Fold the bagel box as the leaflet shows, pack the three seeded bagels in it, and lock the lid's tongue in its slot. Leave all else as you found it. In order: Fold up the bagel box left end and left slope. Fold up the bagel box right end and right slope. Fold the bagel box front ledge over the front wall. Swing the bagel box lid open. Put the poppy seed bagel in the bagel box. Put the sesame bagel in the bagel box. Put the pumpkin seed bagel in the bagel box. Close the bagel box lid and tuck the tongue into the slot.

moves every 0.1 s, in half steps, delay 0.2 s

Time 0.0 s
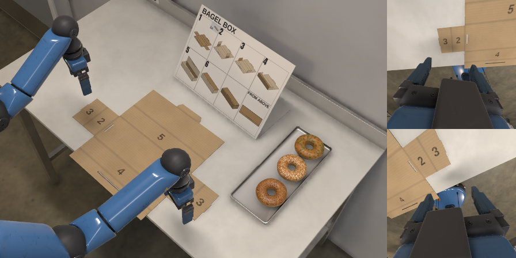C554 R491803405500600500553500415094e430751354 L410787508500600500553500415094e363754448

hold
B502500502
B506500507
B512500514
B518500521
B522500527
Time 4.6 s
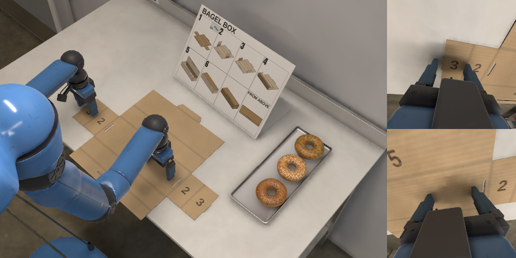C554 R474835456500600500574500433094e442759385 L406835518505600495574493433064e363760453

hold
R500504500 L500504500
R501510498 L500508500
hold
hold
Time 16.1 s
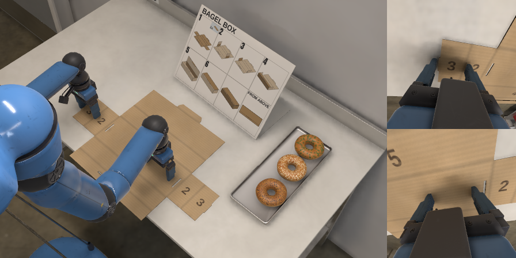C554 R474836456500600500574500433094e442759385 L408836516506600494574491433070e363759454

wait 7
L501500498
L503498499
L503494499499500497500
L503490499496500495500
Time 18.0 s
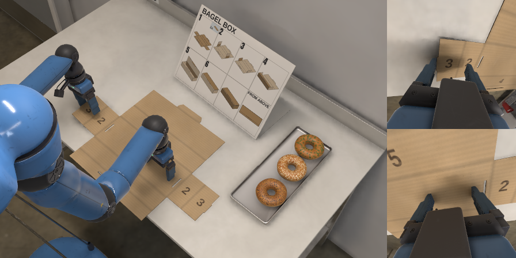C554 R474836456500600500574500433094e442759385 L409829515518597484572475435071e362759455

L503498499
hold
L503500499
hold
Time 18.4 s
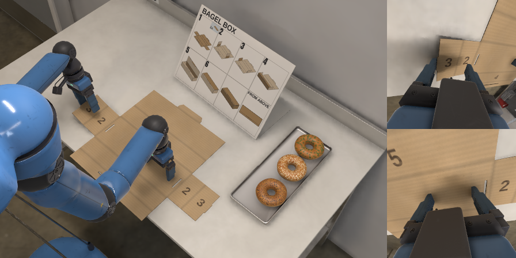C554 R474836456500600500574500433094e442759385 L409827515521596481571471436071e362759455

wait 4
L504494497494500494500
L506486497491500491500
L506480497490500490500
L509478496490500488500
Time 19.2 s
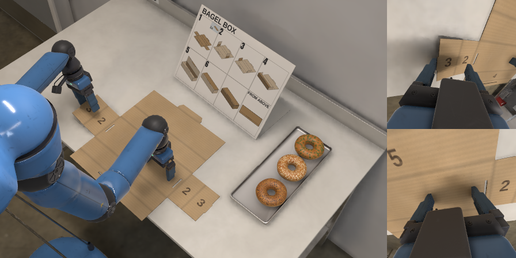C554 R474836456500600500574500433094e442759385 L409826515524595478570468436071e362759456

L510478494490500488500
L511476492490500490500
L512476490491500491500
L513478489493500492500
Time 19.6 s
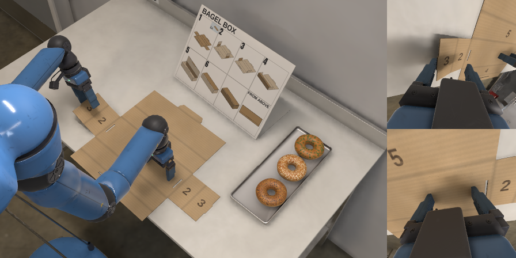C554 R474836456500600500574500433094e442759385 L410821514531591472567458439071e361759457

L508488493
hold
L501500498
hold
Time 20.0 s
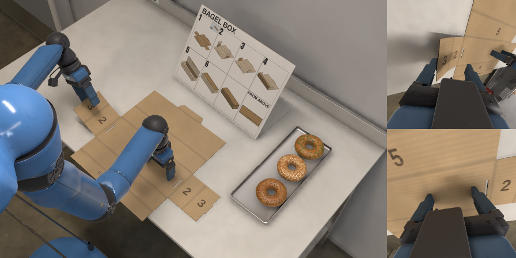C554 R474836456500600500574500433094e442759385 L412817513535588469565453440071e361759457

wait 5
R500508500
R500510500
hold
hold
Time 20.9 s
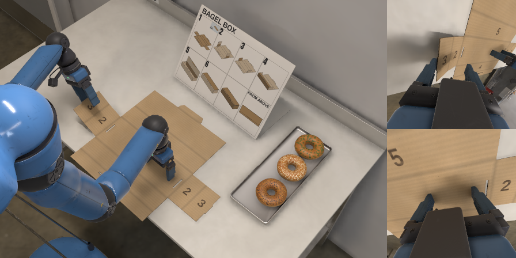C554 R474836456500600500574500433094e442759385 L412817512535588469565453441071e361759457

L506494497498500499500
L510486494496500498500
L515484490496500495500
L516486486
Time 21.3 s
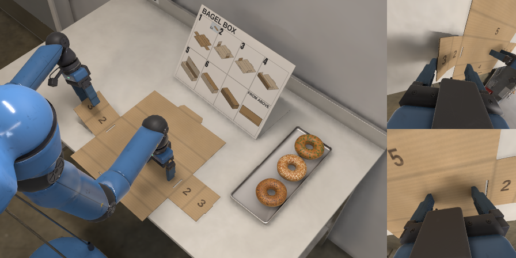C554 R474836456500600500574500433094e442759385 L412816512535588468565452441071e361759457

L519486485
L522486484498500499500
L524490481500500500500
L525494479501500503500
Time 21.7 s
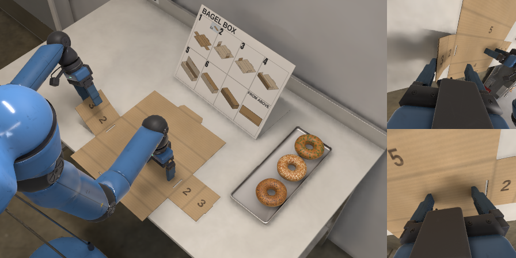C554 R474836456500600500574500433094e442759385 L416813509537587467564451442070e361759456

L527498478504500505500
L527500478508500506500
L516502486
L507506495499500502500
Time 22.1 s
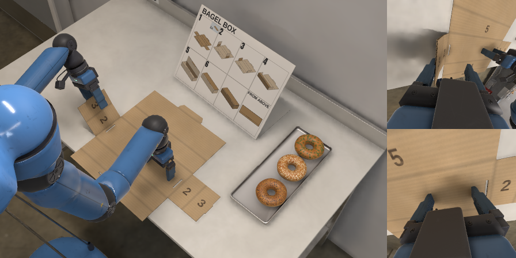C554 R474836456500600500574500433094e442759385 L421811504534589470566454440071e362760453

R500510500
hold
hold
hold
hold
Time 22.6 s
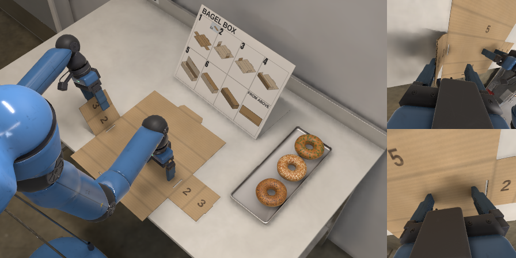C554 R474836456500600500574500433094e442759386 L422811503532590471567457440070e362760452

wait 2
L518512487505500507500
L534516475512500516500
L542522468517502518500
L543532466517502518500
L541536465515502519500
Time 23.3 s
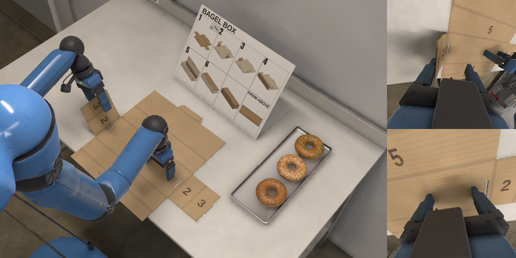C554 R474836456500600500574500433093e442759386 L424810501526594477570466438071e363760450

L539542464513502518500
L538548466512500516500
L532524478513500514500
L526512480508500506500
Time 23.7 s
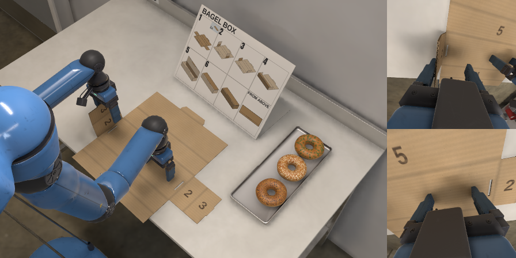C554 R474836456500600500574500433094e442759385 L432815494507599493573490433070e367760447

L520508483
L514508487
L511508492
L509506496
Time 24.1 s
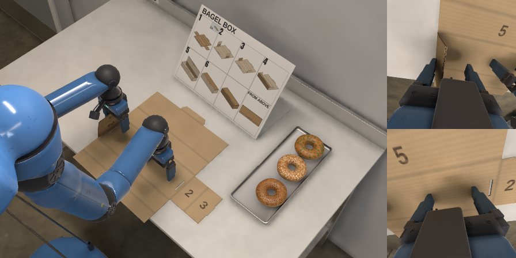C554 R474836456500600500574500433094e442759386 L438819490500600500574500433070e371760446

L505502498500500500500
L502502501
hold
hold
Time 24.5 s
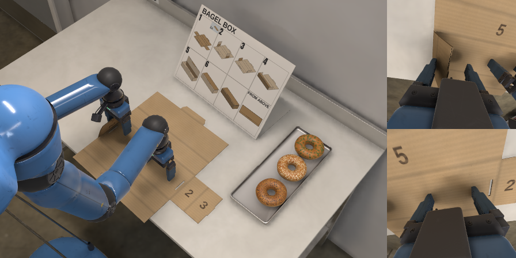C554 R474836456500600500574500433094e442759385 L439820488500600500574499433071e371759446

hold
hold
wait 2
L491490509
L482478517
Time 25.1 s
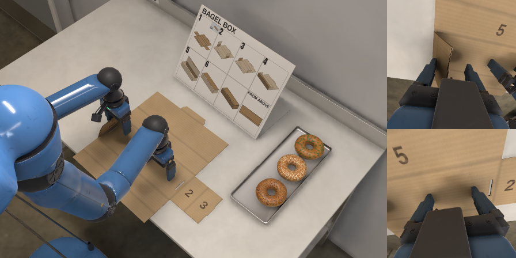C554 R474836456500600500574500433094e442759385 L439820488500600500574499433070e371759446

L480476521
L482476522
L482476522
L479474523
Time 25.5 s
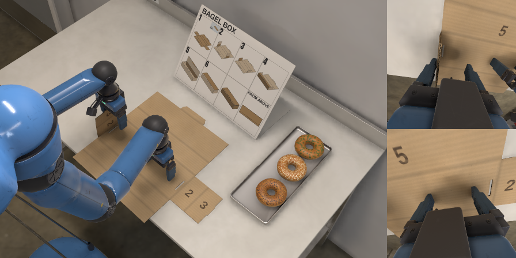C554 R474836456500600500574500433094e442759385 L435815492501600500574499433070e370760446

L477474522
L477472522
L489460512
L501452503
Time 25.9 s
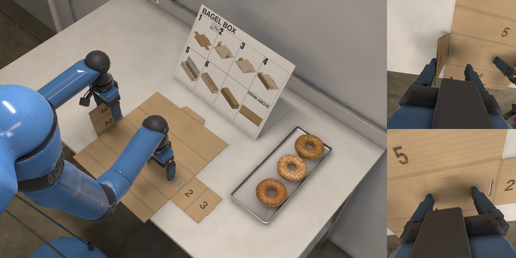C554 R474836456500600500574500433094e442759385 L430809496501600500574499433070e368760447

L504468500
L502490501
hold
hold
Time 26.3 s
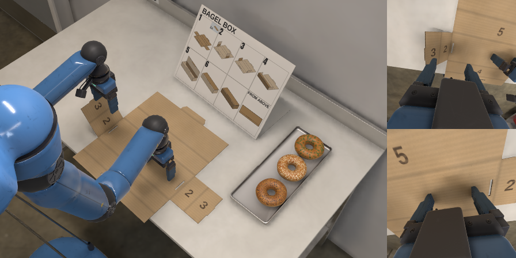C554 R474836456500600500574500433094e442759385 L429802497501600500574499433070e369760448

hold
hold
hold
L501502503
hold
hold
L502500501
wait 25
L487502511496500498494
L473504524496500495488
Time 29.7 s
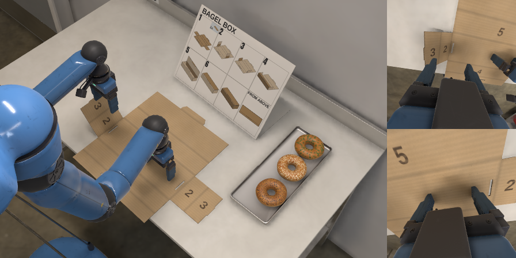C554 R474836456500600500574500433094e442759385 L429802497501600500574499433070e369760448

L469504529496500495500
L472502528496500495487
L474502527496500495500
L476502528494500494495
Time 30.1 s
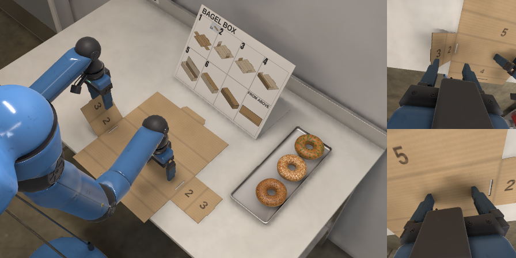C554 R474836456500600500574500433094e442759385 L425802501503600497574495433058e367760449

L478508525493500492500
L483516520491500491495
L483522518490500490500
L484524517489500487496
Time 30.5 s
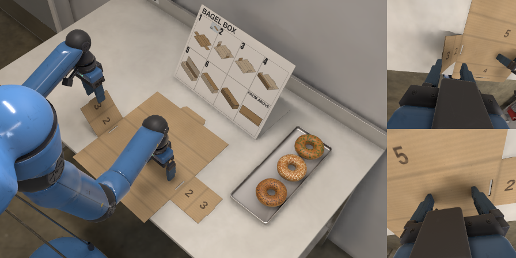C554 R474836456500600500574500433094e442759385 L419803507509599492574488433047e365760451

L495536504486500484500
L512546490484500483500
L524530481489500487500
L528506477495500493500
